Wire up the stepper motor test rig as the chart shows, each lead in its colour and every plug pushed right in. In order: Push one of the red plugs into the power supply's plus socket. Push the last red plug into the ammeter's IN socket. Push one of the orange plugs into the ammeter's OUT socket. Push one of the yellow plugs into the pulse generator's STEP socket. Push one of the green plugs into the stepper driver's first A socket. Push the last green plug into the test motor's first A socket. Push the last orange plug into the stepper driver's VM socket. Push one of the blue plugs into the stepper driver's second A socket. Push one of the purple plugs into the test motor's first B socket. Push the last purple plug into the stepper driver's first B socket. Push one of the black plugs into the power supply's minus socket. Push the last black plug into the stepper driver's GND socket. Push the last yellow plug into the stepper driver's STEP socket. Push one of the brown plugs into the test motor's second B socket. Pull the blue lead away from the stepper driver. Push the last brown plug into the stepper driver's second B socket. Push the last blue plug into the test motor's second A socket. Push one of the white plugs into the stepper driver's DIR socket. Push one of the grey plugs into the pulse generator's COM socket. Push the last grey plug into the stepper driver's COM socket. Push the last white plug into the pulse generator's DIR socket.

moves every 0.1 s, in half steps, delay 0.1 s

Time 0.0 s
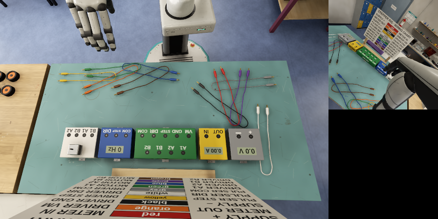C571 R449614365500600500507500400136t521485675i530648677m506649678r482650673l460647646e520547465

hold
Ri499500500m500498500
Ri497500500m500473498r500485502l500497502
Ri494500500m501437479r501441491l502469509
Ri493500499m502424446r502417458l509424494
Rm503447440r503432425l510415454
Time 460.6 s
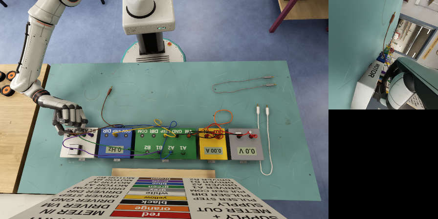C571 R396676281523528407597499524000t525553655i526579657m510563590r486561581l469559573e407604402

R502500500t500497500i499503500
Ri499503500
Ri499503500m500500501l500500501
Ri500502499m500499507r500497504l500499502
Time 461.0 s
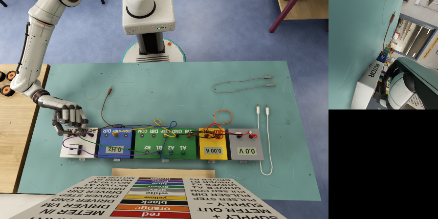C571 R396676280523528407597499524002t525550655i525582657m510563590r486561580l469559573e407604402

Rm499499508r500498504l501496505
Rt499500500m499500509r500498509l501498504
R502496502m500500503r500499508l501498507
R502494502m500500503r500499506
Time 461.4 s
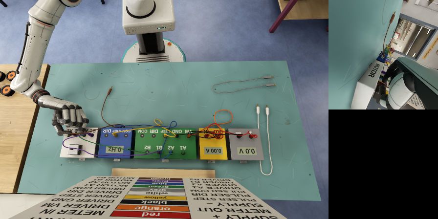C571 R396676280523528407597499524002t525550655i525584657m509562599r486558588l469556578e407604402

R502490502i500499500m500500503r500500503l501499505
R504488503r500500502
R504488503m500500503r500500502l501500502
R504492503m500500503
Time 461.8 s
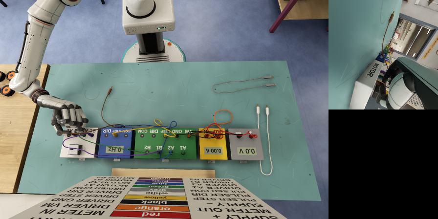C571 R397674281523528407597499524002t524550655i526584657m509562602r486558593l470555584e407603402

R502494502m500500503
hold
hold
hold
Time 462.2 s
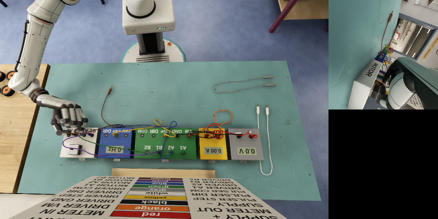C571 R397673281523528407597499524002t524550655i526584657m509562605r486557594l470555584e407602402

R501498508
R499496516
R496494524
R495492530
R494488534
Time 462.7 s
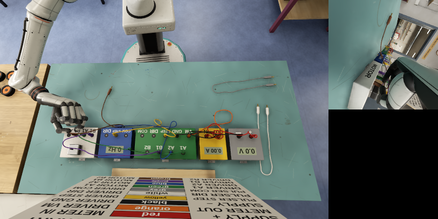C571 R396673284523528407597499524002t524550655i526584657m509562605r486557594l470555584e407599405

R494480537
R497480544503502496500
R500480547505506493500
R508480546507510485500
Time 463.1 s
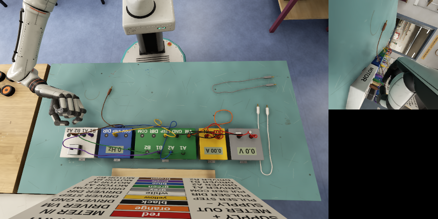C571 R394670293522529407598497522002t524550655i526584657m509562605r486557594l470555584e407591410

R517482541508514479500
R520484536508514479500
R523484532508514479500
R528488527508514477500
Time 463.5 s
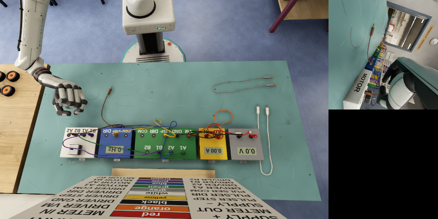C571 R397666301516531406598482510002t524550655i526584657m509562605r486557594l470555584e410582416

R533490524506514477500
R535492520506512477500
R534492518508512477500
R534494516508514477500
